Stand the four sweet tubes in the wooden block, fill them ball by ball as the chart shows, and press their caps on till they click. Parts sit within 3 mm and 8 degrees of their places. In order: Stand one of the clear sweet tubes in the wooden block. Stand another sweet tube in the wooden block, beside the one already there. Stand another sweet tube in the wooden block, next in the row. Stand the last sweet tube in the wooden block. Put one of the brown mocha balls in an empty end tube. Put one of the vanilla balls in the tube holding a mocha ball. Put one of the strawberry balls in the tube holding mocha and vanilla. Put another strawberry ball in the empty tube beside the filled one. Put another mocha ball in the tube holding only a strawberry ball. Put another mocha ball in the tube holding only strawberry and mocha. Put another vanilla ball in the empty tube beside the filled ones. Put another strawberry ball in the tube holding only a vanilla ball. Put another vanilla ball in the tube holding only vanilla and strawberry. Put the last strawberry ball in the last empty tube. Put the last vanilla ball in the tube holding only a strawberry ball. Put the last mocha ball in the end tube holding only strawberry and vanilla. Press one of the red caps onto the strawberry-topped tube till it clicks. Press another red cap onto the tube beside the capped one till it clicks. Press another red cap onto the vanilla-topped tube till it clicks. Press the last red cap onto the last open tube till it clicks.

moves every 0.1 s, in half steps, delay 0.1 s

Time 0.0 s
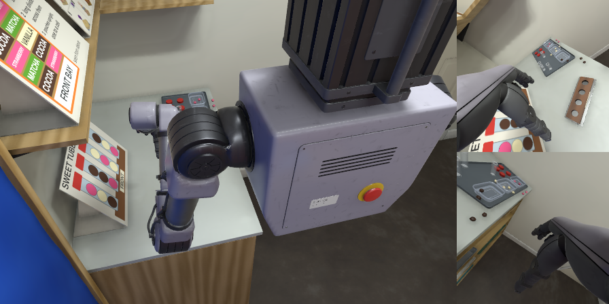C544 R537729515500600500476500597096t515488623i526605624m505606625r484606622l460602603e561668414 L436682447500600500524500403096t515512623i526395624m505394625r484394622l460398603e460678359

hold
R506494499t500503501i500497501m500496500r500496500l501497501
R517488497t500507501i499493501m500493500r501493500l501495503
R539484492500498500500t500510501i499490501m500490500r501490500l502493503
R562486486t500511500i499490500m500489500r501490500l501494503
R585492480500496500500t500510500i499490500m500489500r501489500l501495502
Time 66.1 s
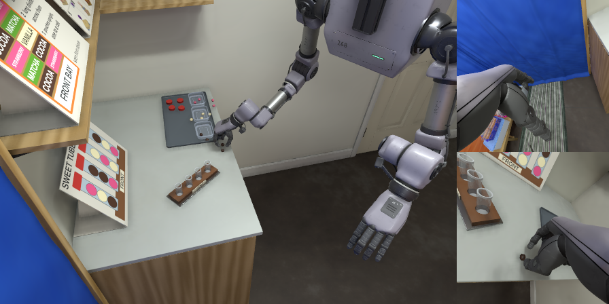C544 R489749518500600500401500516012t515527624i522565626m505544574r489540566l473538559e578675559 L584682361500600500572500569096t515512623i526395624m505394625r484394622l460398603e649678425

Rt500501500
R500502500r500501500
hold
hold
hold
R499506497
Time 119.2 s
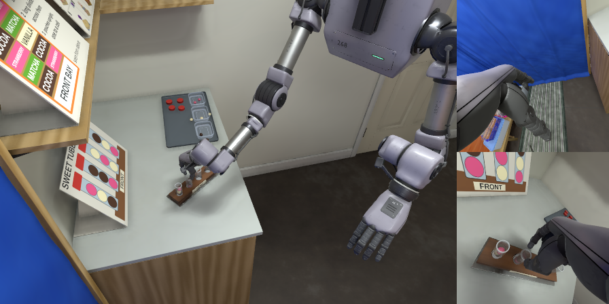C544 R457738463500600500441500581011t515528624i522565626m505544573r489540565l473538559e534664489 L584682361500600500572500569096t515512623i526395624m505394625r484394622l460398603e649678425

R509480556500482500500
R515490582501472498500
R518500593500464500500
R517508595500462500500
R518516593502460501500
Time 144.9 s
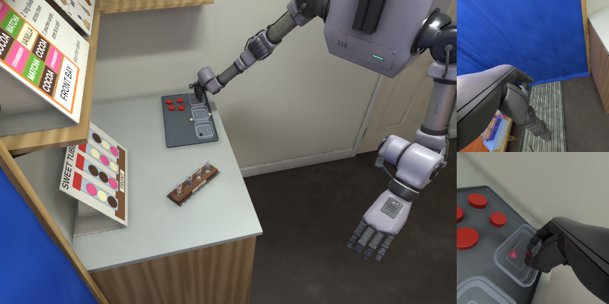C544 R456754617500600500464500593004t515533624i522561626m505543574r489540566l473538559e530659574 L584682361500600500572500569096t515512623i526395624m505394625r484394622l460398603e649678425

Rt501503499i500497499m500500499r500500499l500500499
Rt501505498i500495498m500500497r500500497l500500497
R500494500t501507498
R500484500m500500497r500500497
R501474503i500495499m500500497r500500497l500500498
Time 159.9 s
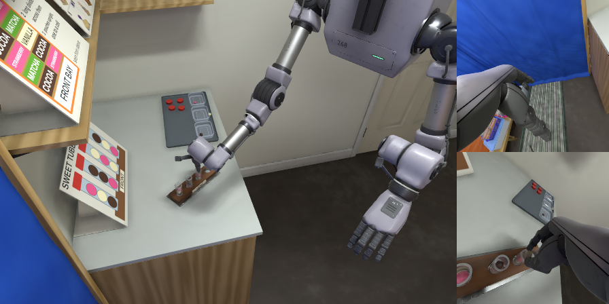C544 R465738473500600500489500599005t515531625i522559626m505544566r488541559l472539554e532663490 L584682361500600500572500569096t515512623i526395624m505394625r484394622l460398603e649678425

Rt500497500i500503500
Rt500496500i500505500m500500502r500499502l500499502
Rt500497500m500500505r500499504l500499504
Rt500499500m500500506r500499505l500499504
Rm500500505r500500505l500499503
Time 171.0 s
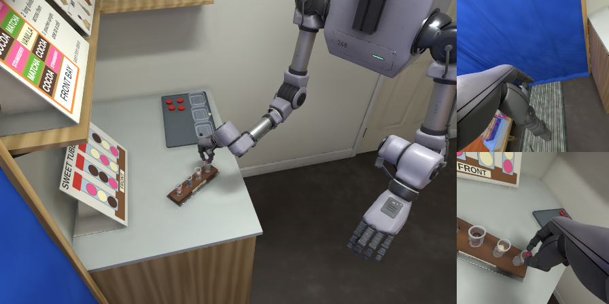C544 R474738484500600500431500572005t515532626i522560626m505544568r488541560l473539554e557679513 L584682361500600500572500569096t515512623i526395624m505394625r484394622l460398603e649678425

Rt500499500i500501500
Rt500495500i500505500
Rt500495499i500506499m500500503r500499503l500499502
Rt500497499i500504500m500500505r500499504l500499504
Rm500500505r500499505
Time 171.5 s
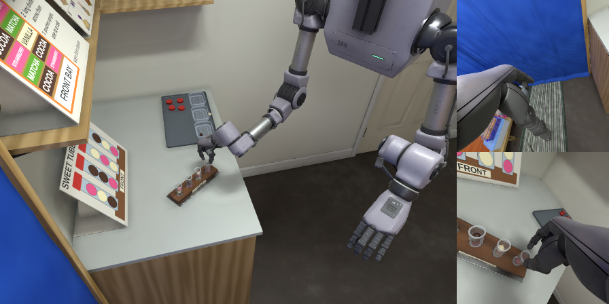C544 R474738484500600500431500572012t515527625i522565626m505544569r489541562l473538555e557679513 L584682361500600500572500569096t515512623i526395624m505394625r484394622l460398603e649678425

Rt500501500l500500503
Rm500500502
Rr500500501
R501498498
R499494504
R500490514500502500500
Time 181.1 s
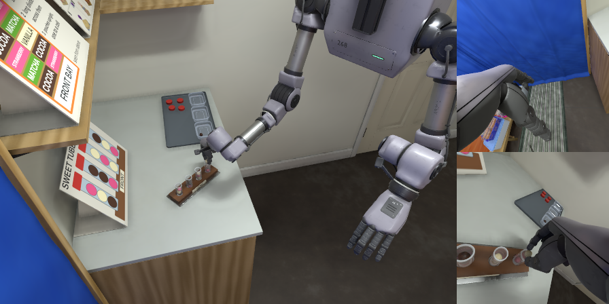C544 R474738484500600500464500593005t515532625i522561626m505544568r488541560l473539554e550676506 L584682361500600500572500569096t515512623i526395624m505394625r484394622l460398603e649678425

Rt500495500i500504500m500500502r500500502l500500502
Rt500496500m500500504r500499504l500499503
Rm500500505r500499504l500499504
Rm500500504r500499503
Rr500500502l500500502
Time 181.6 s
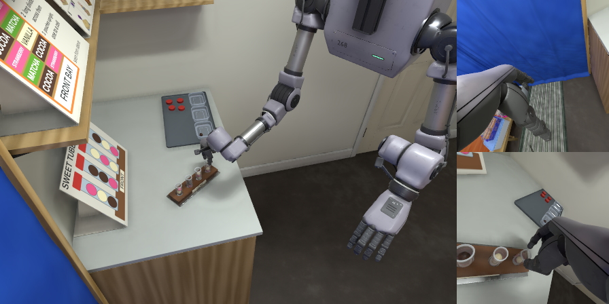C544 R474738484500600500464500593012t514527625i522565626m505543572r489540564l473538558e550676506 L584682361500600500572500569096t515512623i526395624m505394625r484394622l460398603e649678425

Rt501500500
R500498500m500500501
R500496500
R498488506
R497480515500502500500
R492478541500506500500
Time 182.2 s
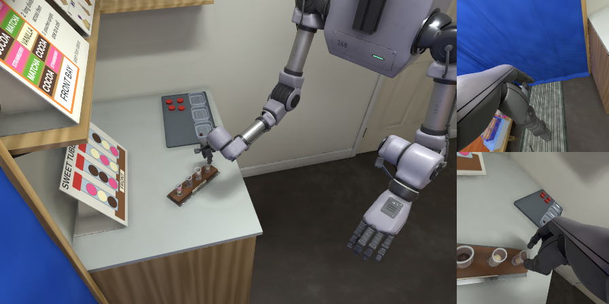C544 R474737485500600500464500593012t515527625i522565626m505543574r489540566l473538559e550676506 L584682361500600500572500569096t515512623i526395624m505394625r484394622l460398603e649678425

R486484568500512500500
R480496592500516500500
R479508601500520500500
R479516608500522500500
R480520607500522500500
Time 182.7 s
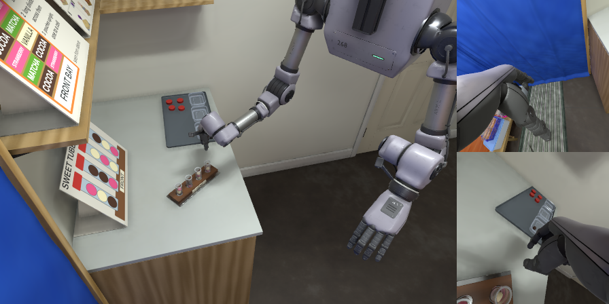C544 R470735505500600500477500597012t515527625i522565626m505543574r489540566l473538559e547678520 L584682361500600500572500569096t515512623i526395624m505394625r484394622l460398603e649678425

R480520607501522498500
R480522607501522498500
R479522604502520501500
R481524598502518501500
R486524579500514500500
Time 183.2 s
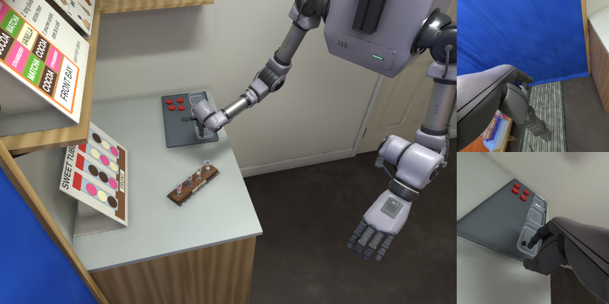C544 R465741533500600500496500600012t515527625i522565626m505543574r489540566l473538559e540676539 L584682361500600500572500569096t515512623i526395624m505394625r484394622l460398603e649678425

R488524559500510500500
R494520539
R498514518500502500500
R498510506
R499506502
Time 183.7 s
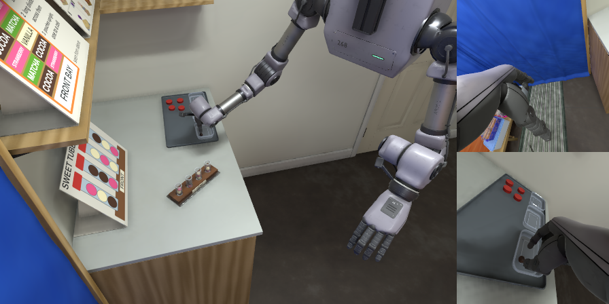C544 R463747545500600500503500600012t515527625i522565626m505543574r489540566l473538559e537674546 L584682361500600500572500569096t515512623i526395624m505394625r484394622l460398603e649678425

hold
hold
R497510505
R495518511
R495524511
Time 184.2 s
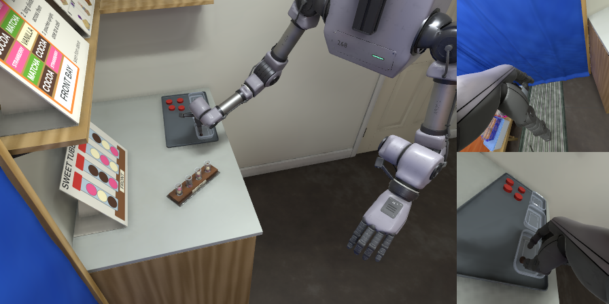C544 R463748546500600500502500600012t515527625i522565626m505543574r489540566l473538559e536674546 L584682361500600500572500569096t515512623i526395624m505394625r484394622l460398603e649678425

R498522506
R500512507
R502502516
R503498524
R505500525
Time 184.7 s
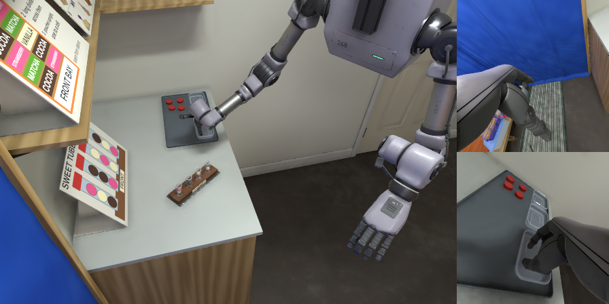C544 R462751549500600500502500600012t515527625i522565626m505543574r489540566l473538559e535673545 L584682361500600500572500569096t515512623i526395624m505394625r484394622l460398603e649678425

R503502524
R503504524
R506506523t500503499
R504504519
R503496514
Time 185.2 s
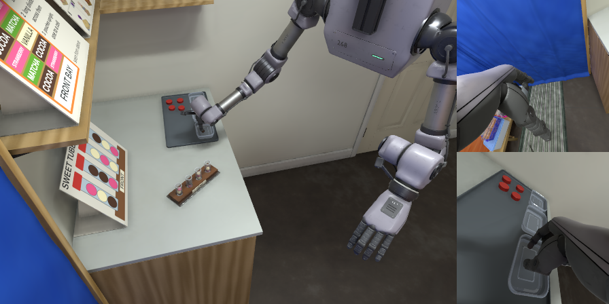C544 R464752555500600500503500600011t515528624i522565626m505543574r489540566l473538559e536673550 L584682361500600500572500569096t515512623i526395624m505394625r484394622l460398603e649678425

R501484506t499500500
R501478498t500499501
R500478493
R500486481
R501492469
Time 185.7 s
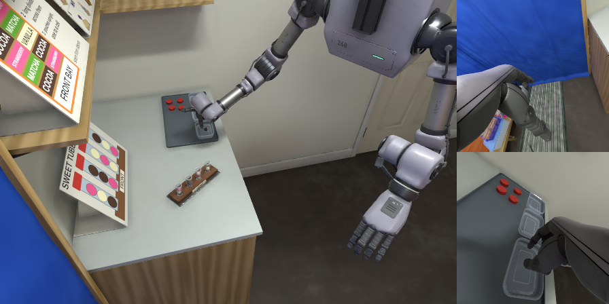C544 R464748555500600500502500600011t515528625i522565626m505543574r489540566l473538559e537672554 L584682361500600500572500569096t515512623i526395624m505394625r484394622l460398603e649678425

R502498472
R501502484
R501502491
hold
hold
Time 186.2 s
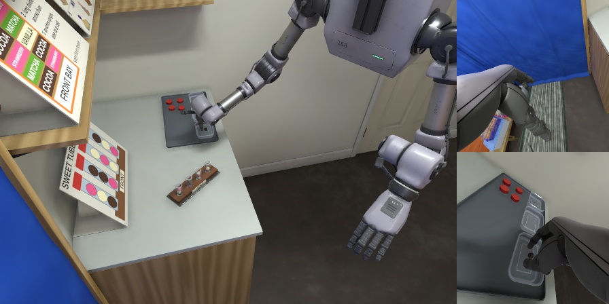C544 R464747550500600500502500600011t515528625i522565626m505543574r489540566l473538559e537673550 L584682361500600500572500569096t515512623i526395624m505394625r484394622l460398603e649678425

R500500500
hold
hold
R507500507500510500500
R516502513500520500500
R520504518500526500500
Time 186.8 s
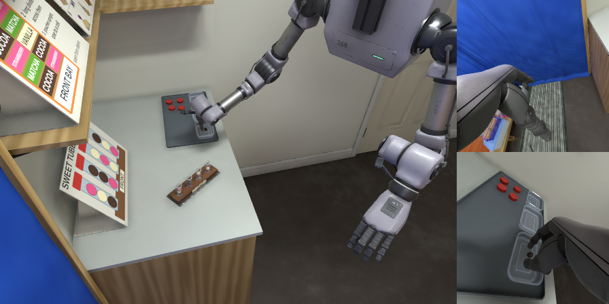C544 R465747550500600500507500600011t515528625i522565626m505543574r489540566l473538559e537673550 L584682361500600500572500569096t515512623i526395624m505394625r484394622l460398603e649678425

R521508516500530500500
R516520513500526500500
R508530506500518500500
R503530502500510500500
R500522500
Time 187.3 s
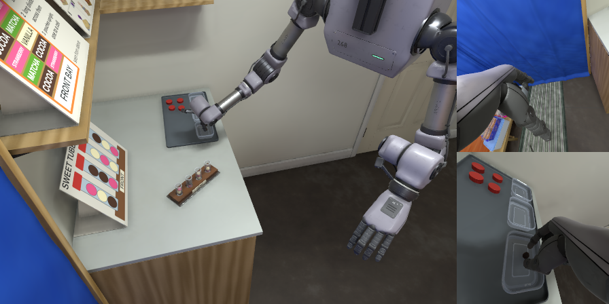C544 R469752553500600500528500596011t515528625i522565626m505543574r489540566l473538559e535673549 L584682361500600500572500569096t515512623i526395624m505394625r484394622l460398603e649678425

R500510500
hold
R500500500
hold
Rt500504500i500497500
Rt500507500i499494500
hold
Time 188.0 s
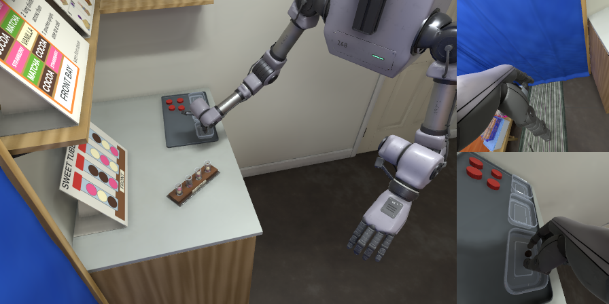C544 R469754553500600500528500596010t515528625i522565626m505543574r489540566l473538559e535673547 L584682361500600500572500569096t515512623i526395624m505394625r484394622l460398603e649678425

Rt500507499i499493499
Rt500503499i500497499
Rt501507498i500493498m500500498r500500498l500500499
Rm500500497r500500497l500500497
Rt501507498i499493498m500500497
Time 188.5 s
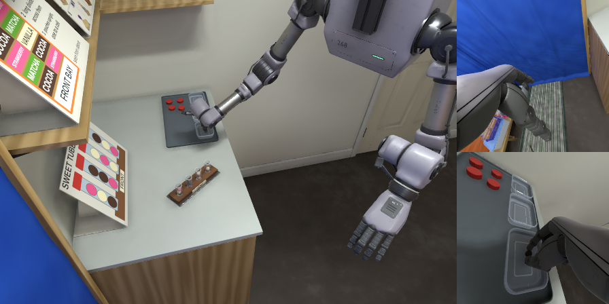C544 R469754553500600500528500596003t515534625i522560626m505543574r489540565l473538559e535673547 L584682361500600500572500569096t515512623i526395624m505394625r484394622l460398603e649678425

Rm500500497r500500497
R500494500m500500497r500500497l500500498
R500484500
R499474502m500500497r500501498l500501498
R499470502
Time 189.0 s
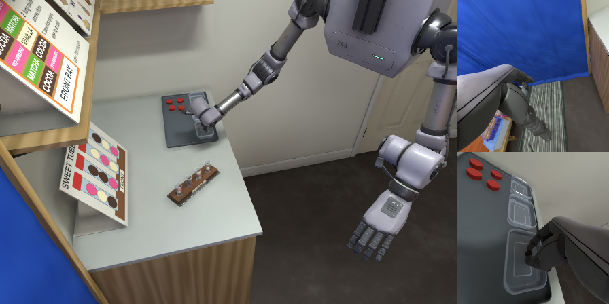C544 R469753553500600500528500596002t514534625i522560626m505544569r489540561l473538555e535673548 L584682361500600500572500569096t515512623i526395624m505394625r484394622l460398603e649678425

R500476500
R501484498
R500492500
hold
hold
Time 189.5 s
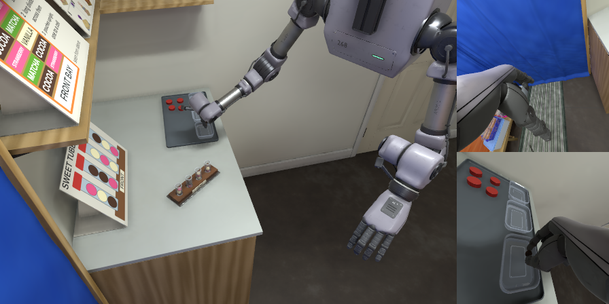C544 R469748553499600500528500596002t514534625i522560626m505544567r488541559l473539554e536672552 L584682361500600500572500569096t515512623i526395624m505394625r484394622l460398603e649678425

hold
R503490492500498500500
R503482481500496500500
R504476457500492500500
R504474436500486500500t503507498m500501499l500500499
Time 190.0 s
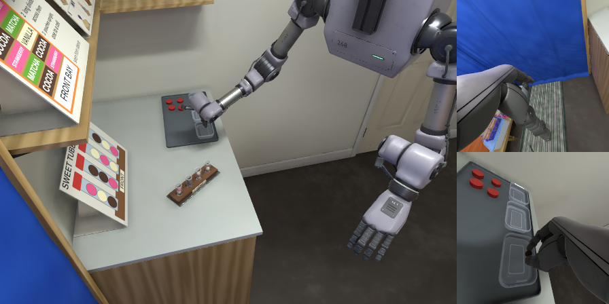C544 R469745551500600500526500596002t514534624i522560626m505544567r488541559l473539554e536672552 L584682361500600500572500569096t515512623i526395624m505394625r484394622l460398603e649678425

R508476412500478500500
R509478403501474498500
R510480394501470498500
R507480395500468500500
R511482392500468500500
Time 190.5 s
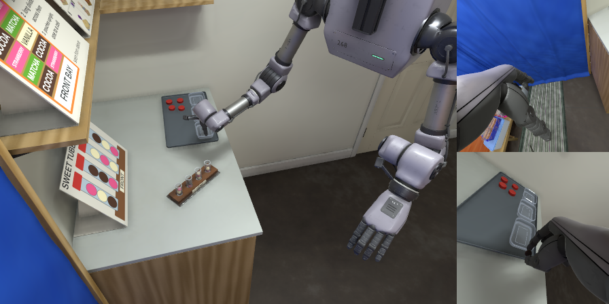C544 R471739527500600500504500600003t515534624i522560626m505545566r488541559l473539553e541677539 L584682361500600500572500569096t515512623i526395624m505394625r484394622l460398603e649678425

R509482396500468500500
R508482393500468500500
R508484393499468502500
R511492400499472502500
R509498406500476500500
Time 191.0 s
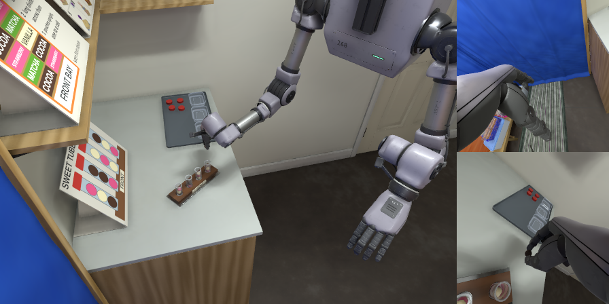C544 R473734499500600500476500597003t515534624i522560626m505545566r488541559l473539553e548678519 L584682361500600500572500569096t515512623i526395624m505394625r484394622l460398603e649678425

R506508422500482500500
R505518446500488500500t501506498i499492497
R504522472
R502516487497498501500
R499510497
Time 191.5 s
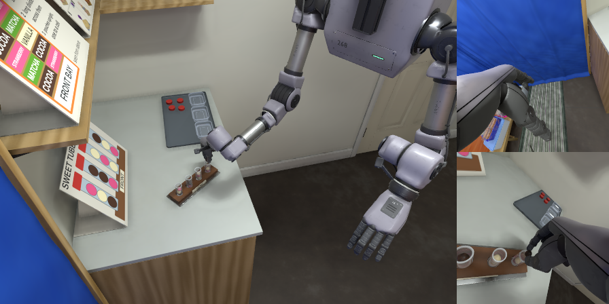C544 R474737484500600501464499593003t515533624i521559626m505545566r488541559l473539553e550676506 L584682361500600500572500569096t515512623i526395624m505394625r484394622l460398603e649678425

R500508500
hold
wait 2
Rt501504499i500497499
Rt500500501i500499500
Rt500499500i500501500
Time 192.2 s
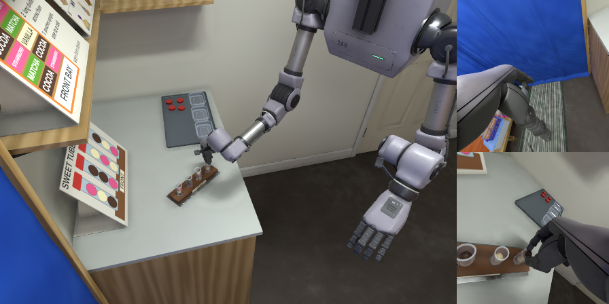C544 R474739483500600500464500593003t515533624i522559626m505545566r488541559l473539553e550676505 L584682361500600500572500569096t515512623i526395624m505394625r484394622l460398603e649678425

hold
Rt500499499i500501499
Ri500501500
Rt500495500i500505500
Rt500495500i500506500m500499504r500499503l500499503
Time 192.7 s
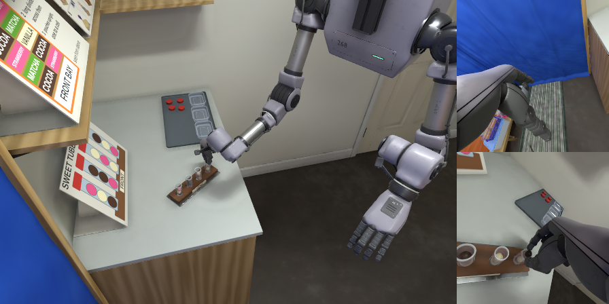C544 R474739483500600500464500593006t515531624i522561625m505545566r488541559l473539553e550676506 L584682361500600500572500569096t515512623i526395624m505394625r484394622l460398603e649678425

Rm500499505r500499505l500499504
Rm500500506r500499505l500499505
Rm500500504
Rm500500503r500500502l500500502
Rl500500501
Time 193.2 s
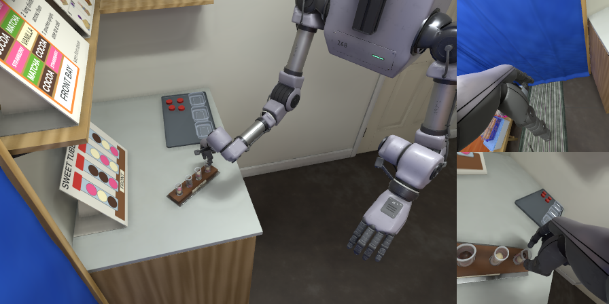C544 R474739483500600500464500593014t515526624i522567625m505544572r489540565l473538558e550676506 L584682361500600500572500569096t515512623i526395624m505394625r484394622l460398603e649678425

R500498500
R499492504
R496482509500498500500
R488470526500496500500
R477458545500492500500
